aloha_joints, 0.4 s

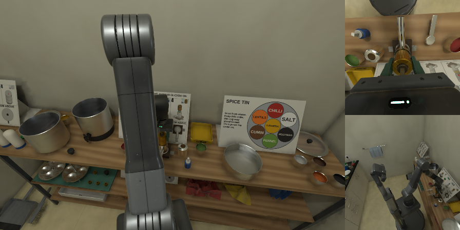R joints 5 38 102 0 40 -167, 469 -104 900, 0 0 -100, 33 95 0, 46. Torso joints 480. Base. Camera -86 -21 1531, 74 -18 -65, -24 -97 0
[0.095, 0.656, 1.785, 0.003, 0.700, -2.907, 0.42, 0.480, 0.000, 0.000, 0.000]

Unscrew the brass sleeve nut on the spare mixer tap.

[0.095, 0.657, 1.784, 0.004, 0.702, -2.890, 0.56, 0.480, 0.000, 0.000, 0.000]
